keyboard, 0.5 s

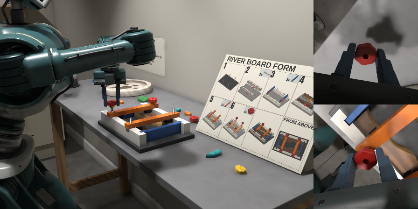R -171 348 1174, 0 100 0, 100 0 7, 34. L -465 399 1659, 0 100 0, 45 0 89, 34. Base. Camera 456, -1 29 96, 100 2 0

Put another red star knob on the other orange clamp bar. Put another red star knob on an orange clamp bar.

R> f5 w1 x34 L> x34
